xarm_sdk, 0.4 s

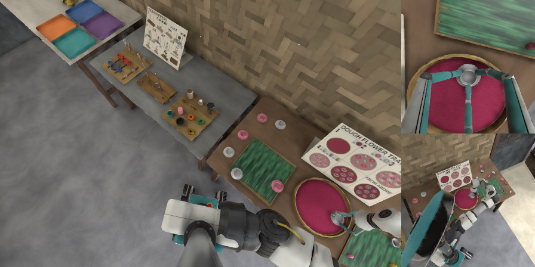R 154 -726 24, 0 0 -100, -69 73 0, 38, tips 0 -24 199, 22 13 199, -22 14 199. Base. Camera 50 -2 1077, 39 8 -92, 20 -98 -1
arm.set_servo_cartesian([154.1, -726.4, 24.2, 179.7, -0.1, -136.6])
arm.set_gripper_position(183)
arm.move_thumb(0.0, -23.8, 198.9)
arm.move_index(22.0, 12.7, 199.1)
arm.move_middle(-22.5, 13.7, 199.1)
base.move(0.0, 0.0, 0.0)

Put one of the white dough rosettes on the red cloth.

arm.set_servo_cartesian([155.9, -725.7, 24.3, 179.8, -0.1, -136.6])
arm.set_gripper_position(110)
arm.move_thumb(0.0, -14.4, 196.6)
arm.move_index(7.0, 6.7, 195.1)
arm.move_middle(-7.7, 6.3, 195.1)
base.move(0.1, 0.2, 0.0)
